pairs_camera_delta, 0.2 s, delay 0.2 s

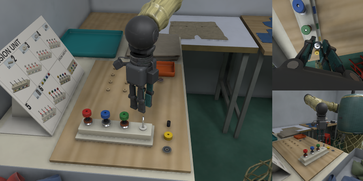R 16 37 798, 1 81 58, 58 -48 66, 23. Base. Camera 1426, 0 -81 -58

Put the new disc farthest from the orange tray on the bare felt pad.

position x=+6 y=+20 z=-19 rotation rx=-0.2 ry=+0.0 rz=+0.0 grip=-5 | base forward=+0 left=+0 turn_left=+0.0
